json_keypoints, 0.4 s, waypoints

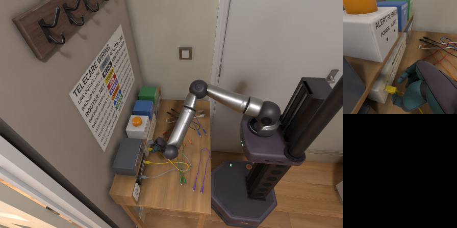R 653 72 857, 60 0 -80, -2 -100 -2, 15, tips 14 25 124, 15 68 125, 7 42 72, -10 41 65, -22 39 58. Base. Camera 394 685 1845, 14 -67 -73, -99 -13 -6
{"arm": {"points": [580.8, 71.9, 952.4, 653.7, 89.3, 857.0, 652.8, 54.5, 856.4], "thumb": [14.4, 25.4, 123.8], "index": [15.0, 68.2, 125.3], "middle": [6.7, 42.2, 72.0], "ring": [-9.8, 40.5, 64.6], "little": [-21.6, 39.5, 58.0]}, "base": [0.0, 0.0, 0.000]}

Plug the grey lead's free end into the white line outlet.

{"arm": {"points": [487.8, 25.0, 979.2, 555.4, 51.8, 882.1, 559.7, 17.1, 881.9], "thumb": [15.4, 25.4, 124.8], "index": [14.6, 68.2, 125.2], "middle": [5.7, 43.9, 74.0], "ring": [-9.8, 40.5, 65.6], "little": [-21.3, 39.6, 58.4]}, "base": [-0.1, 0.0, 0.000]}
